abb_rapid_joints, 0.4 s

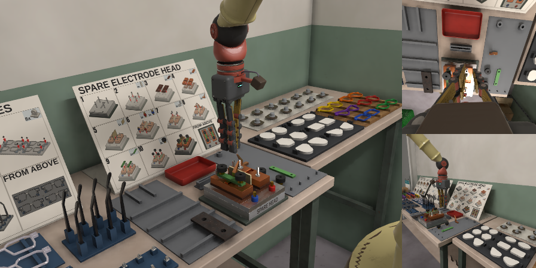R joints -8 25 29 80 0 45 -25, 652 86 944, 0 0 -100, 55 -84 0, 19. Torso joints 259. Base. Camera -192 401 1342, 89 -25 -38, -29 -96 -5
MoveAbsJ [-7.8,25.1,29.4,80.5,-0.2,44.7,-25.3], vmax, fine, tool0;
g_MoveTo 18.7;
Set_torso [259.0];
Set_base [0.0,0.0,0.0];

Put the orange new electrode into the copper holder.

MoveAbsJ [-5.0,29.7,26.9,74.8,0.1,48.8,-64.9], vmax, fine, tool0;
